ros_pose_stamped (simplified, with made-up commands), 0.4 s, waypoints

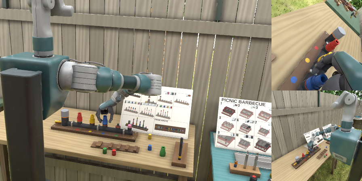R 524 -97 87, 0 0 -100, -12 99 0, 38, tips 15 20 124, 24 73 125, 7 74 125, -10 40 66, -22 39 59. Base. Camera -869 -568 745, 93 20 -30, 22 -97 5
pose: {position: {x: 0.5243, y: -0.0968, z: 0.0873}, orientation: {x: 0.062, y: -0.998, z: 0.001, w: 0.000}}
gripper: {position: 0.0380}
thumb: {thumb_x: 0.0153, thumb_y: 0.0203, thumb_z: 0.1242}
index: {index_x: 0.0241, index_y: 0.0729, index_z: 0.1253}
middle: {middle_x: 0.0065, middle_y: 0.0736, middle_z: 0.1249}
ring: {ring_x: -0.0103, ring_y: 0.0399, ring_z: 0.0657}
little: {little_x: -0.0217, little_y: 0.0394, little_z: 0.0591}
base: {forward: 0.0000, left: 0.0000, turn_left: 0.000}

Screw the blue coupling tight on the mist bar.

pose: {position: {x: 0.5250, y: -0.0958, z: 0.0882}, orientation: {x: 0.457, y: -0.890, z: 0.001, w: -0.001}}
gripper: {position: 0.0374}
thumb: {thumb_x: 0.0150, thumb_y: 0.0198, thumb_z: 0.1243}
index: {index_x: 0.0241, index_y: 0.0727, index_z: 0.1253}
middle: {middle_x: 0.0065, middle_y: 0.0736, middle_z: 0.1248}
ring: {ring_x: -0.0103, ring_y: 0.0398, ring_z: 0.0657}
little: {little_x: -0.0215, little_y: 0.0394, little_z: 0.0592}
base: {forward: 0.0000, left: -0.0001, turn_left: 0.000}
